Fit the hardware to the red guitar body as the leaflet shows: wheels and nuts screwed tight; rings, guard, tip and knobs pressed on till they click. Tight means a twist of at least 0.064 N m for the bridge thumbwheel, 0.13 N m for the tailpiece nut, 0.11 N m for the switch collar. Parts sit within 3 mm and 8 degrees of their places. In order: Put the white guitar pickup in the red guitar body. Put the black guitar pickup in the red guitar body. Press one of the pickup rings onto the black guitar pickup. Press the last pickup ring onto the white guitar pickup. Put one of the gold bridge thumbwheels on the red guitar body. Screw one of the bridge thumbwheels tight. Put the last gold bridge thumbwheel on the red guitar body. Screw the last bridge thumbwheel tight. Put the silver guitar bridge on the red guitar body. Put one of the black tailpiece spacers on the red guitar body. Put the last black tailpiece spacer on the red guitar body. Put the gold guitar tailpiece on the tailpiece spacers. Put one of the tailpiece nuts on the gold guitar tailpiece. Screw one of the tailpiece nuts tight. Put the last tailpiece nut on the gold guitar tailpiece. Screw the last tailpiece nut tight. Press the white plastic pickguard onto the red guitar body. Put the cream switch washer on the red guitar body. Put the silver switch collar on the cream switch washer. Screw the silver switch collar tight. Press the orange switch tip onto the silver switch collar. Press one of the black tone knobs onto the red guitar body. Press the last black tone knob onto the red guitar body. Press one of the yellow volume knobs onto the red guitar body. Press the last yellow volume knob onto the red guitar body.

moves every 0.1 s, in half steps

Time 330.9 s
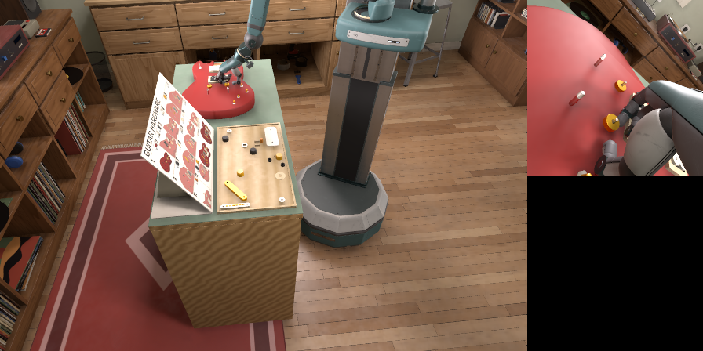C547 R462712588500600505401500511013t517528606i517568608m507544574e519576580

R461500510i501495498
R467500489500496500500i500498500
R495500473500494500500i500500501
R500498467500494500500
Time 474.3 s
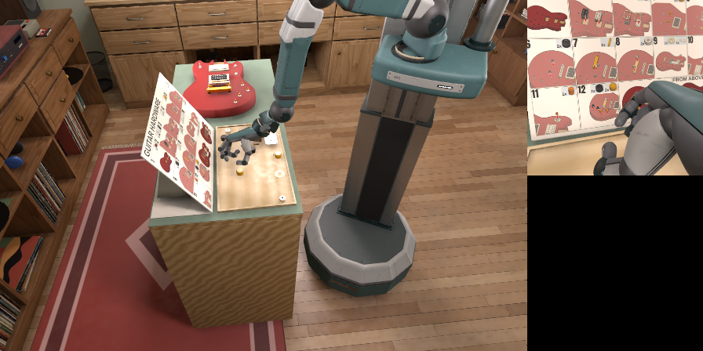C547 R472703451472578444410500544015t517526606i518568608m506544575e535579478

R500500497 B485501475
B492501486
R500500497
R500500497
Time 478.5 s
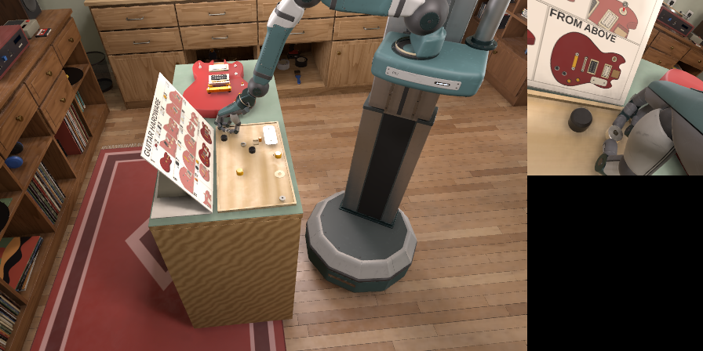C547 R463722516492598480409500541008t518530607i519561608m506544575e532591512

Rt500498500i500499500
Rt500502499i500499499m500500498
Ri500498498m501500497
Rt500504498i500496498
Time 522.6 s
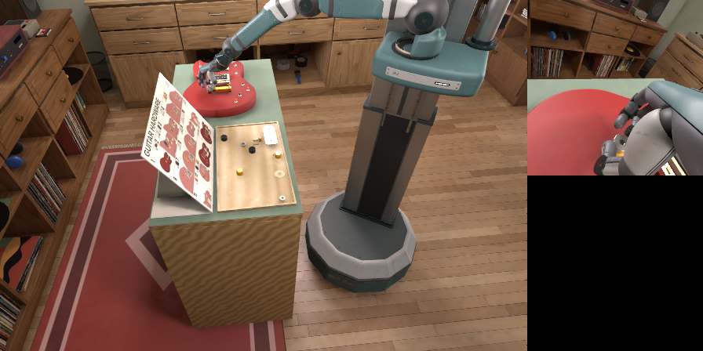C547 R438707570481596480428500569011t518528606i517565608m506544574e538607534

R525498479
R523498502501502501500
R518500519500504500500t499500500
R528502520
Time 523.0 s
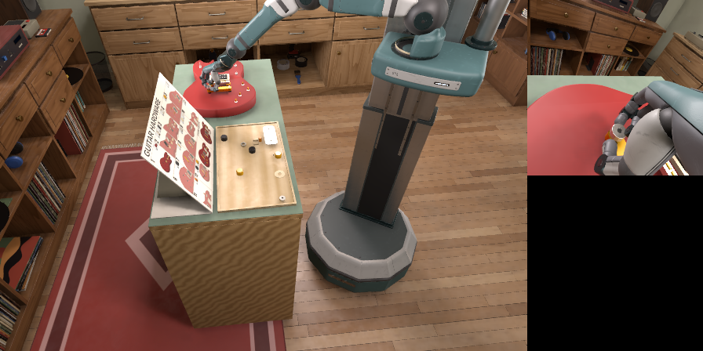C547 R442707570481596481428500569012t518529606i517567609m506544574e538602535

R519500520500504500500
R494500527500504500500
R475500518500502500500
R479502494500498500500
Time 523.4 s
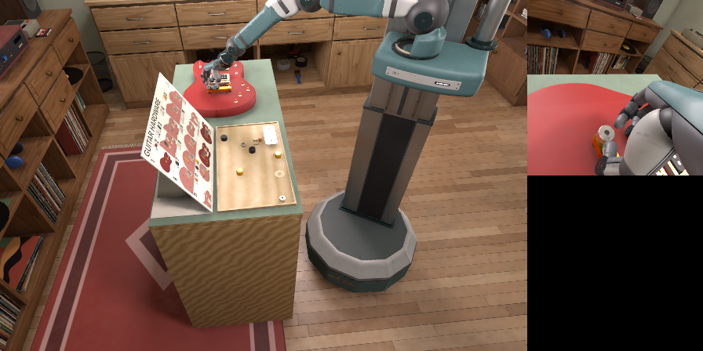C547 R442707574481596481429501571012t516528607i517565608m506544574e538604536

R482500481500496500500
R474498484500496500500
R482500484t502501499
R507498474501498501500
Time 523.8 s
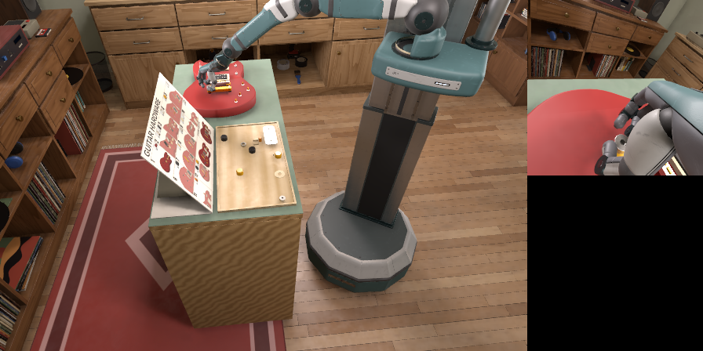C547 R438707570482596480428500569011t518528606i517565608m506544574e537607534

R526498481
R523498505500502500500
R518500519t499500500
R528502520499504499500
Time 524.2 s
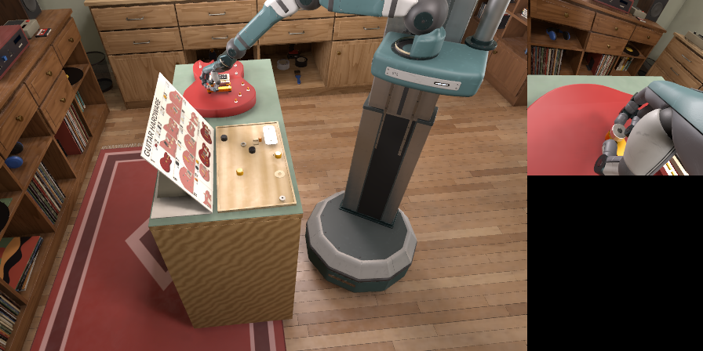C547 R443707570481596481428500569012t518529606i517568609m506544574e538602534

R519500520500504500500
R494500527500504500500
R474500519
R479502497500498500500
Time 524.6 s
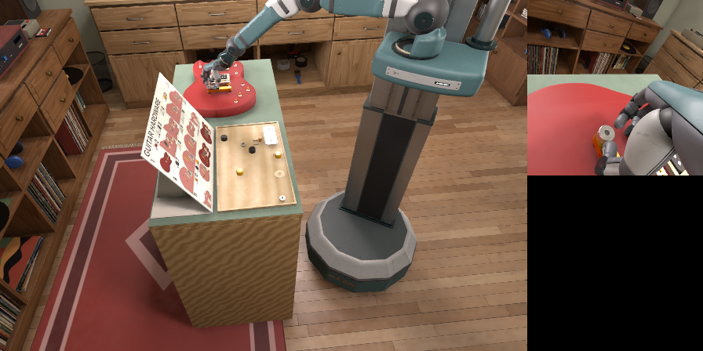C547 R442707574481596481429501571012t517527607i517565608m506544574e538604536

R482498481
R472498483500496500500
R482500484500496500500t502501500
R509500476
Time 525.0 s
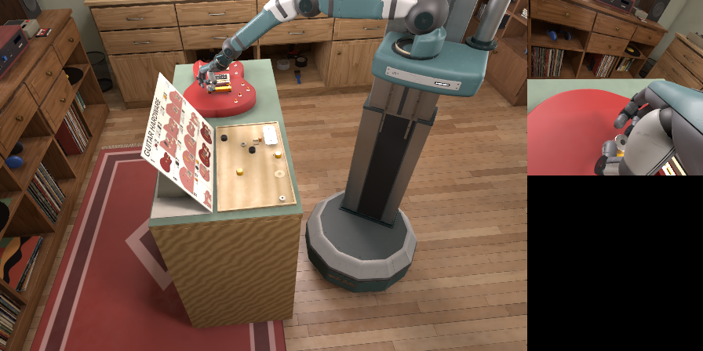C547 R438707570482596480427500569011t518528607i517565608m506544574e537607534

R526498481
R521498503500502500500
R518500519500504500500t499500500
R528502520
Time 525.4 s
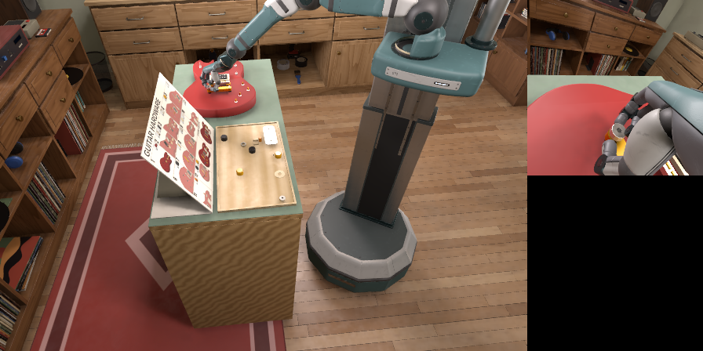C547 R443707571481596481428500570012t518529607i517568609m506544574e538602535

R521498519500504500500
R493500526
R472500518
R479502497500498500500
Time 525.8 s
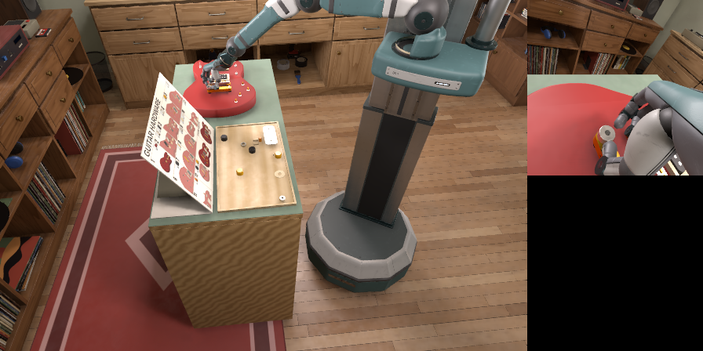C547 R442707574481596481429500571012t516527607i517565608m506544574e538605536

R482498481500496500500
R474500484t502501499
R482500484500498500500
R509498476500498500500t501502498
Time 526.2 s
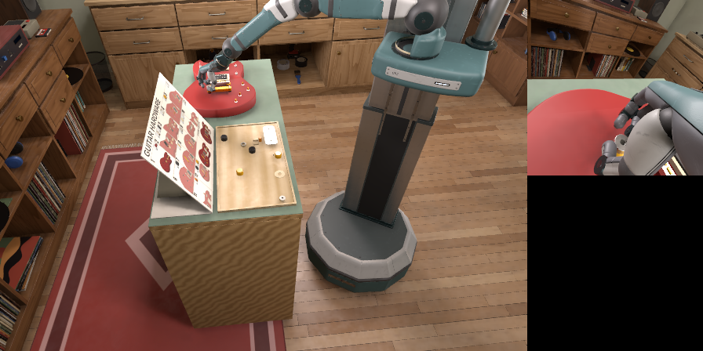C547 R438707570482596480428500569011t518528607i517565608m506544574e537607534

R526498481t500501499
R523498502500502500500
R518500519500504500500
R528502520500504500500t500500501
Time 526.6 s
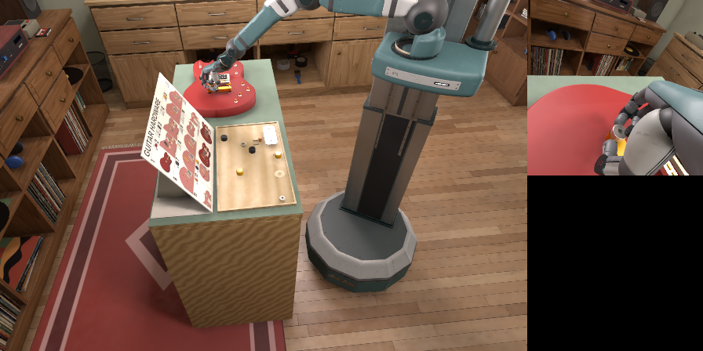C547 R442707570481596481428500570012t518529606i517568609m506544574e538602534

R522500520500504500500
R494500527500504500500
R474500519500502500500
R479502497500498500500
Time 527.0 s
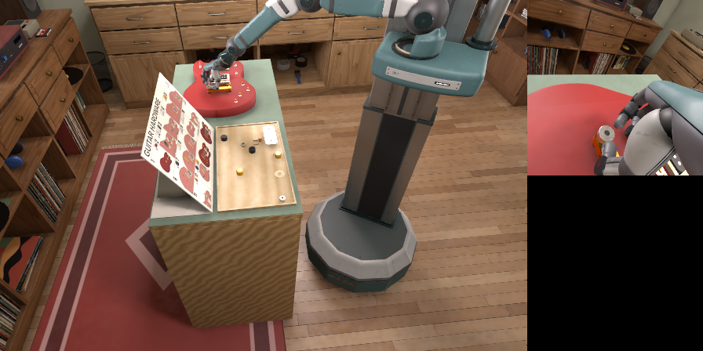C547 R442707574481596481429500571013t517527607i517565608m506544574e538604536

R482498481500496500500t500501499
R474498481500496500500t501502499
R484500482500496500500
R509500476t500502499
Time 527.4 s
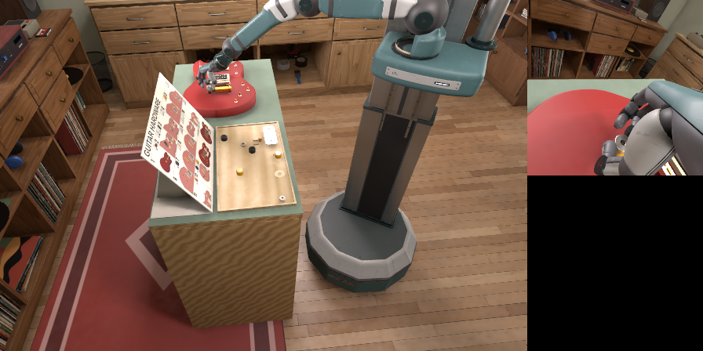C547 R438707570482596480427500569011t518528606i517565608m506544574e537607534

R528498482
R523498505500502500500
R514500524500504500500
R515504533499506499500
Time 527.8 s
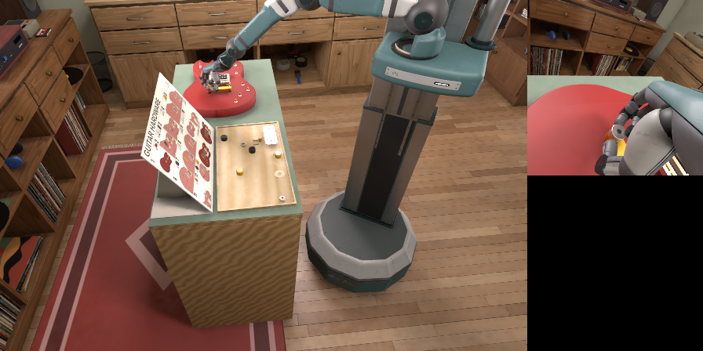C547 R442707571481596481428500570011t517529606i517566608m506544574e538602535

R515500528
R508498512500502500500
R500500500
hold
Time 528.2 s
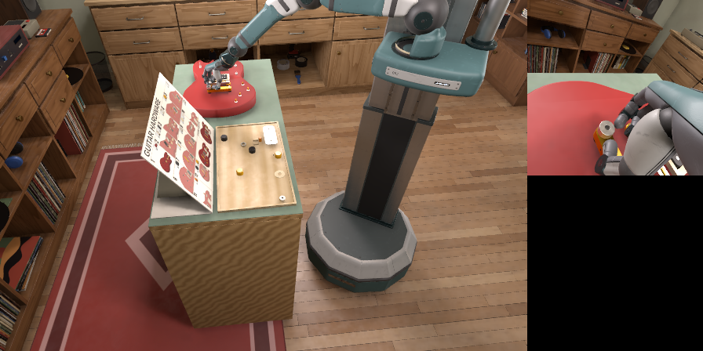C547 R443707573481596481429500571011t517529606i517565608m506544574e538602536

hold
R492498509
R483500512
R484500496
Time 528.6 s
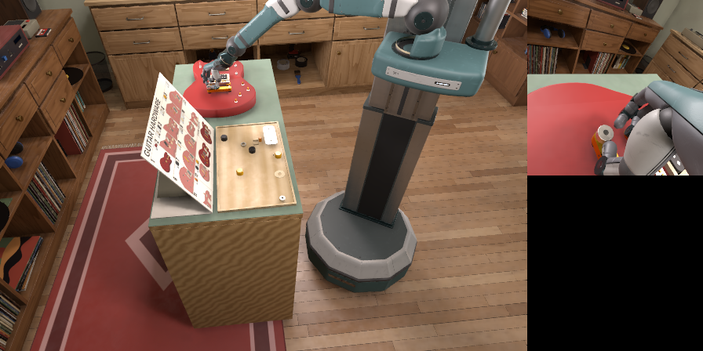C547 R442707574481596481429501571012t517527607i517565608m506544574e538604536

R488500481501496501500t500501500
R479498481
R475500485500496500500t501502499
R495498479
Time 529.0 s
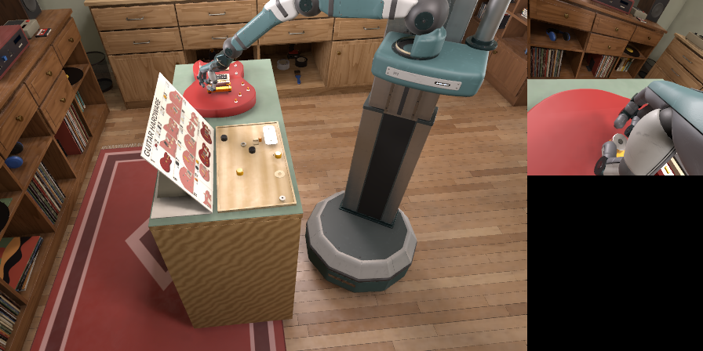C547 R438707571481596481428500569012t517528607i517565608m506544574e538607534

R522500474500498500500
R525498491500500500500
R518500513500504500500t500499500
R521502522
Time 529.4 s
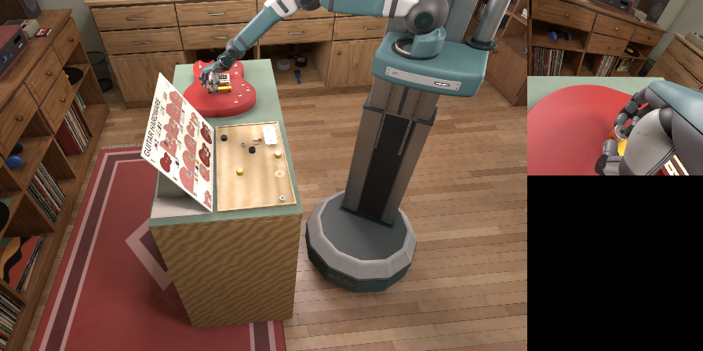C547 R442707570481596481428500569012t517529606i517567609m506544574e538602534

R529502519500504500500
R508498521500504500500
R481500526
R473502508500500500500
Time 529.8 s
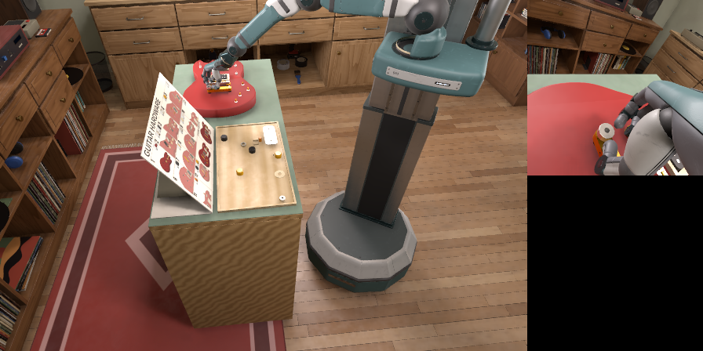C547 R442707574481596481429500571012t517527606i517565608m506544574e538603536

R482502487500498500500
R479496481500496500500
R475498485500496500500t501502500
R495500479
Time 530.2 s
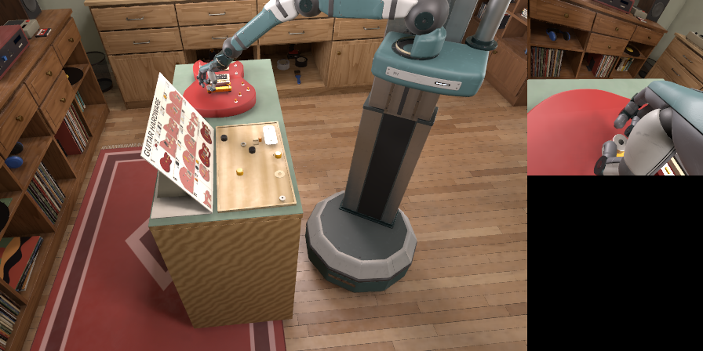C547 R438707571482596480428500569012t518528607i517565608m506544574e538607534

R522500474500498500500
R528496490500500500500
R519498515500502500500t500499500
R521502522500504500500i500499499
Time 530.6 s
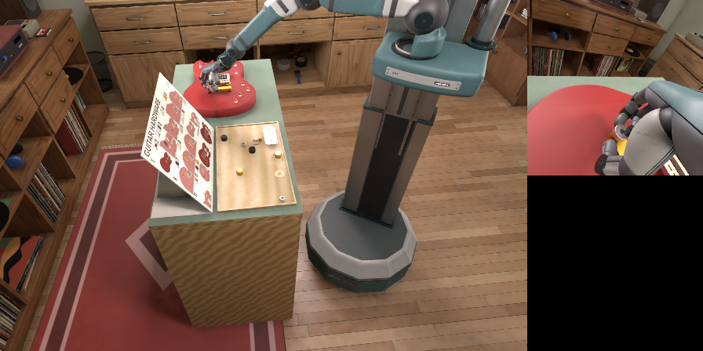C547 R442707570481596481428500569012t518529607i517567609m506544574e538602534

R529502519500504500500i500498499
R508498524500504500500
R481500526i501496498
R473502508i500498499
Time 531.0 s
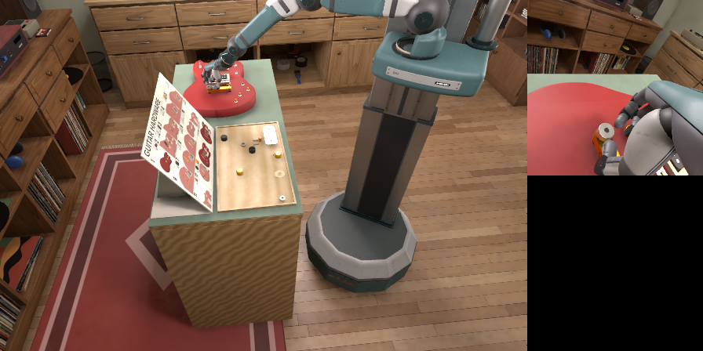C547 R442707574481596481429500571012t518527607i518565607m506544574e538603536

R481502485500498500500
R481496480500496500500t500502500i500500501
R477498484500496500500t501502499
R496500480
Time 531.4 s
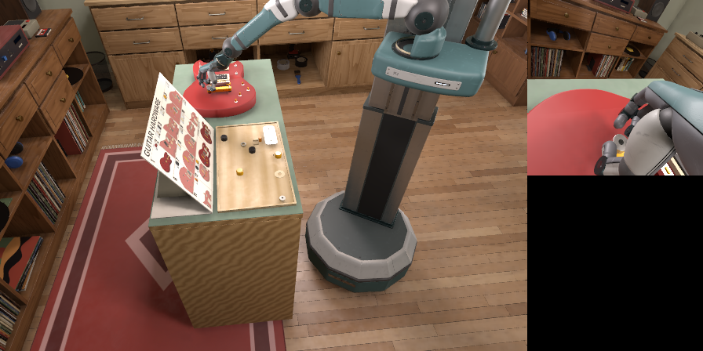C547 R438707570482596480428500569011t518528607i518565608m506544574e538607534

R523502475500498500500t500502499
R527498492500500500500
R518498513500502500500t500500501
R521502522500504500500
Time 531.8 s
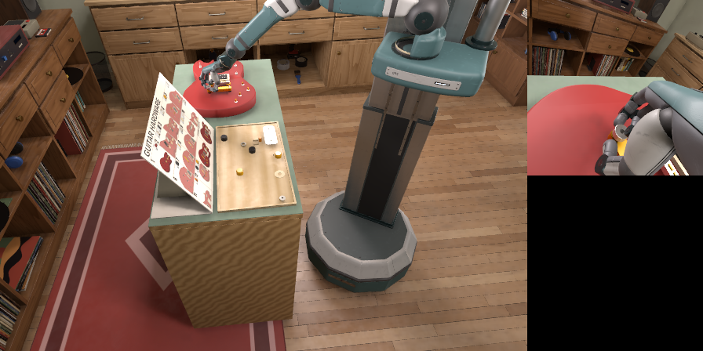C547 R442707570481596481428500569012t518529607i518567609m506544574e538602534

R529500519500504500500t500499500i500498498
R509498522500504500500i500497498
R481500526500504500500i500496498
R473502508500500500500i500498499
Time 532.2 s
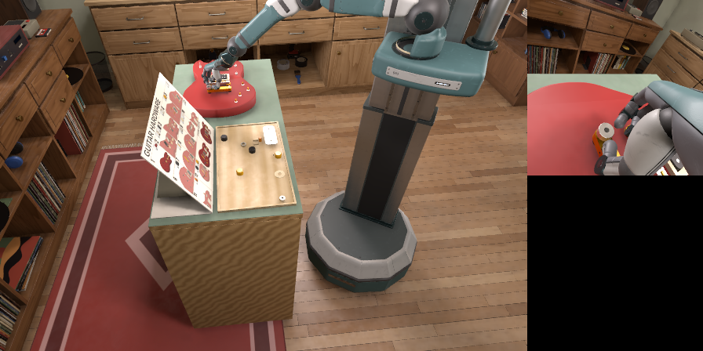C547 R442707574481596481430500571012t517527607i518565607m506544574e538603536

R481502485500498500500i500500501
R479496481500496500500t500502500i500501501
R475498485500496500500
R495500479
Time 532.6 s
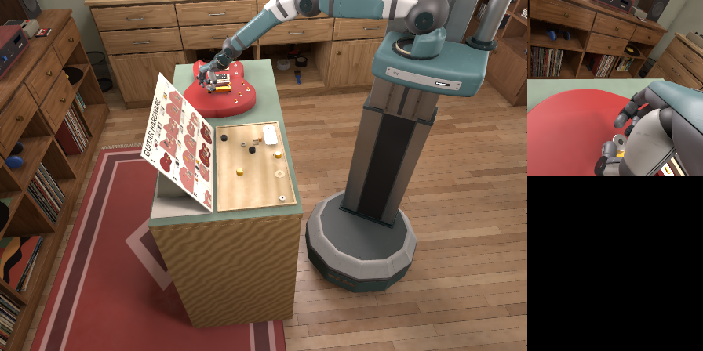C547 R438707571482596480428500569012t517528607i518565608m506544574e538607534

R522500474500498500500t501502499
R528498490500500500500
R519498515500502500500
R521502522500504500500
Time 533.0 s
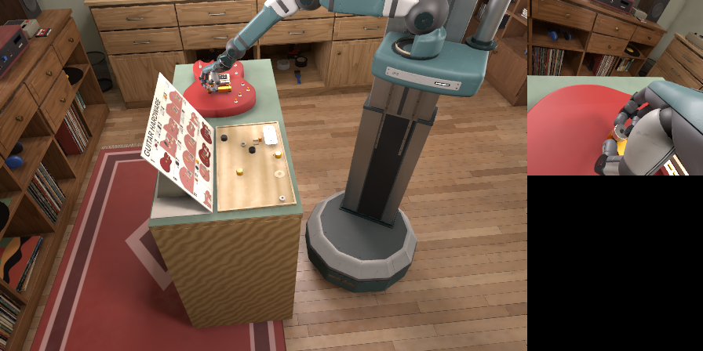C547 R442707569481596481428500569012t518529606i518568609m506544574e538602534

R528502520500504500500t500499500i500497498
R507498522500504500500i500496498
R481500526i500496498
R473502508500500500500
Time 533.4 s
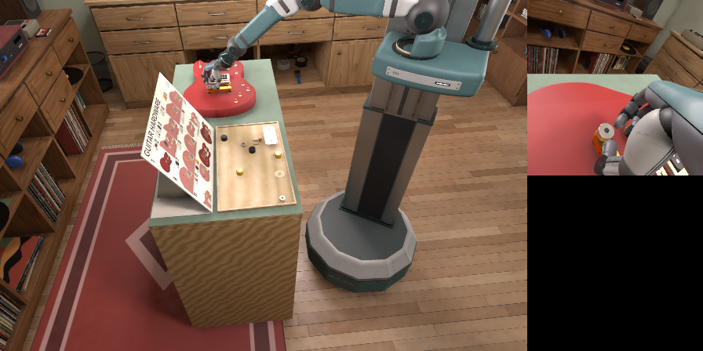C547 R442707574481596481429500571012t518527607i518565607m506544574e538603536

R484502485500498500500i500500501
R481496480500496500500t500502500i500501501
R474498484500496500500
R495500479
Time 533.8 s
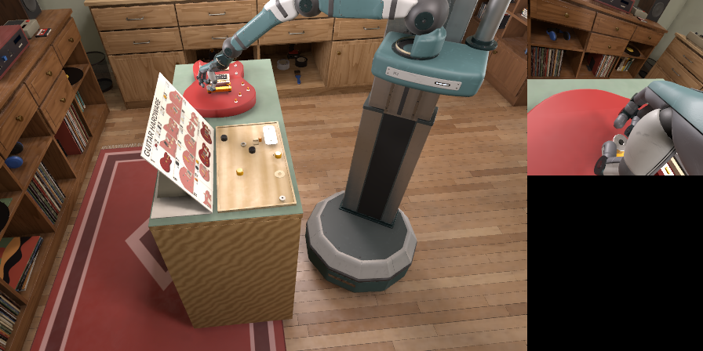C547 R438707570482596480428500569012t517528607i518565608m506544574e538607534

R523500475t500502499
R528498490
R516498515500502500500t500500499
R513502531500504500500i500498499
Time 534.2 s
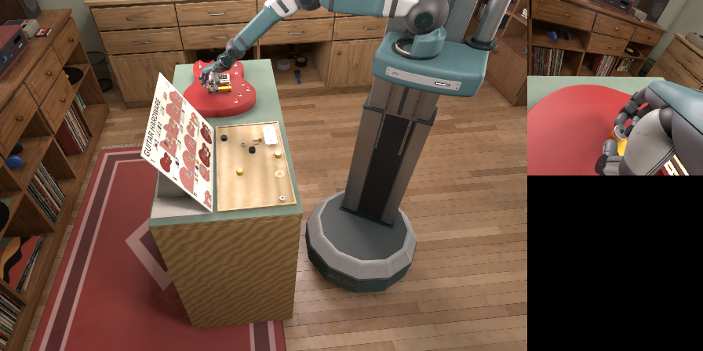C547 R442707570481596481428500569011t517529606i518567609m506544574e538602534

R517502532500506500500t500499500
R512498519i500498499
hold
hold
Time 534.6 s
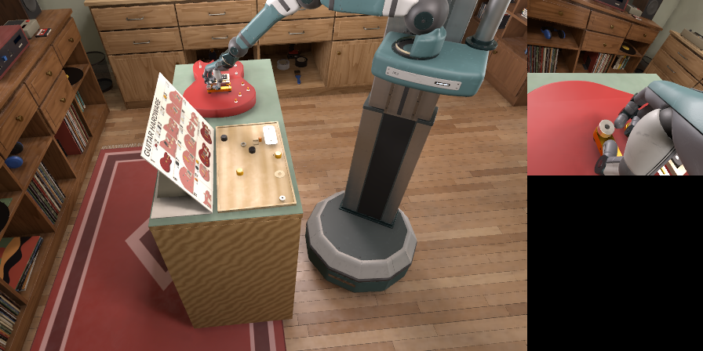C547 R444707573481596481429500571011t517528606i518565608m506544574e538602536

R500500500
R499500501
R490500507
R482500511
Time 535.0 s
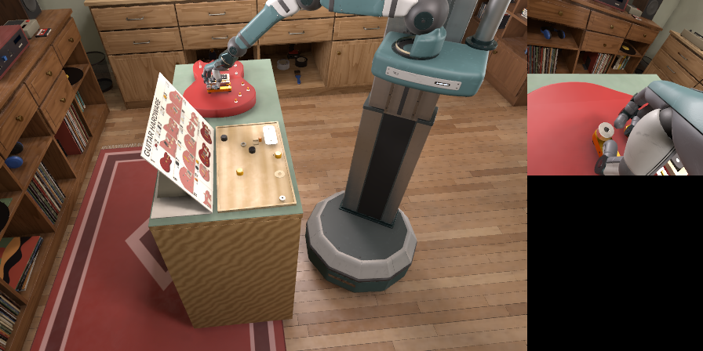C547 R442707574481596481429500571011t517528606i518565608m506544574e538603536

R484500499
R487498482500498500500t500501500
R479500481500496500500t501502499
R474500484
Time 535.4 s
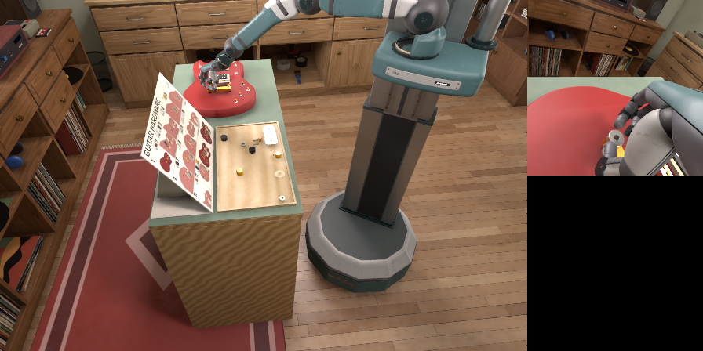C547 R439707571482596481428500569013t517527607i518565608m506544574e538606535

R494500480500498500500t501502499
R520500475500498500500
R526498489
R519498512500502500500
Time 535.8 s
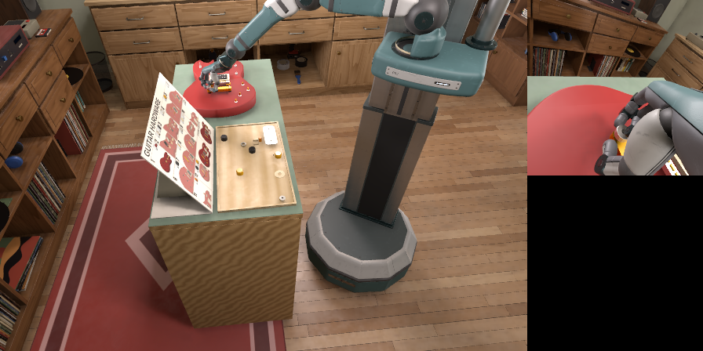C547 R441707569481596481427500569011t518529606i518567608m506544574e537602534

R522500520500504500500
R528502520499504499500i500498499
R507500522500504500500
R480500525i500496499
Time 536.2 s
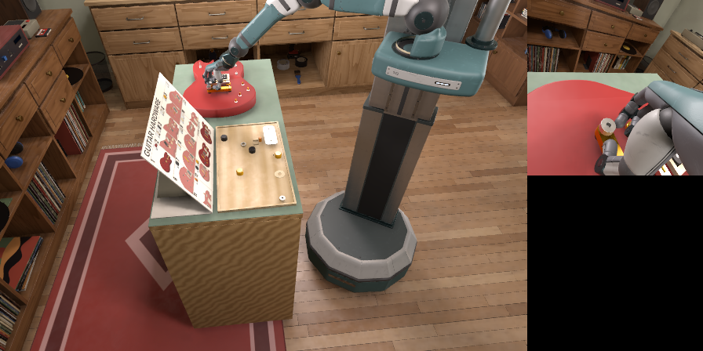C547 R444707573481596481429500571011t518529606i518566608m506544574e538601536

R473500508500500500500i500499500
R482500487500498500500t500499500
R479498481500496500500t501502499
R475498485500496500500
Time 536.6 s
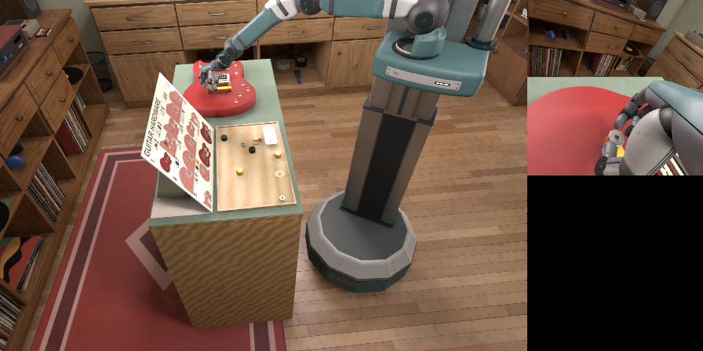C547 R439707571482596480428500569012t517527607i518565608m506544574e538606535

R494500480
R520500475
R528498490
R519498512500502500500
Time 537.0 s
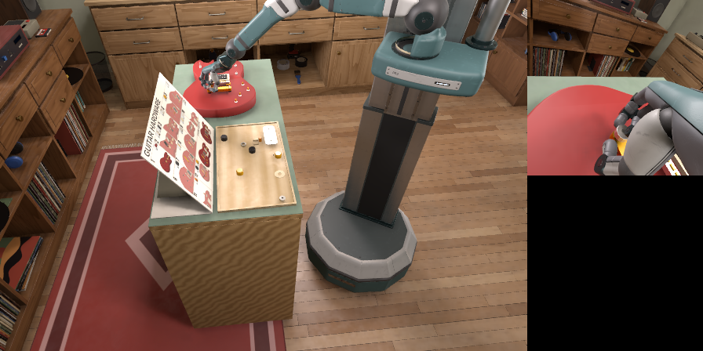C547 R441707569481596481427500569012t518529606i518567609m506544574e537602534

R521502522500504500500i500499499
R528502520500504500500
R508498524500504500500
R481500526i500497499
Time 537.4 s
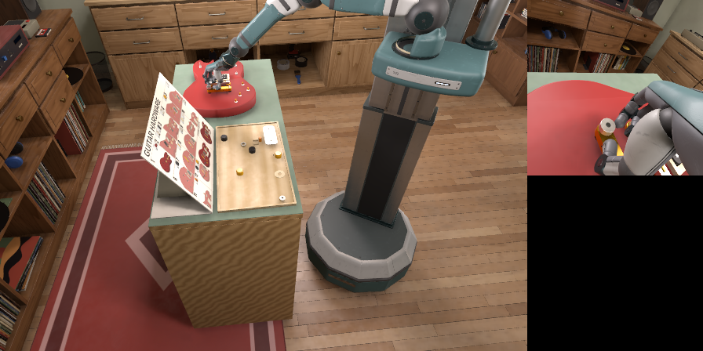C547 R444707574481596481429500571011t518529606i517566608m506544574e538601536

R473502508500500500500
R481502485500496500500i500499500
R478496480i500501500
R474498484500496500500i500501500
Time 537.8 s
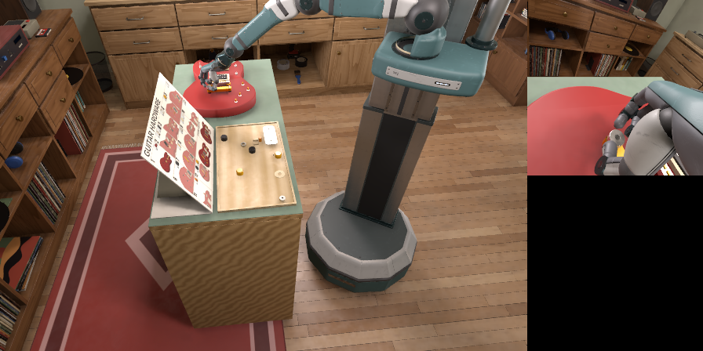C547 R439707571481596480428500569012t517528607i518565608m506544574e538606535

R494498480
R522500476500498500500
R527498492500500500500
R519498512500504500500
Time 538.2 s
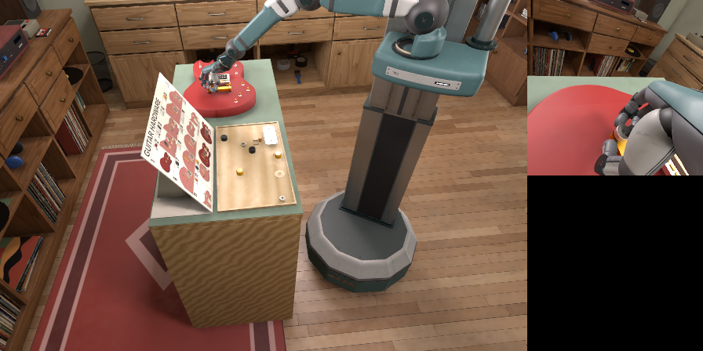C547 R441707568481596481427500569012t518529606i518567608m506544574e537602534

R519502520
R528502520500504500500i500497499
R507498522500504500500
R481498526i500496499
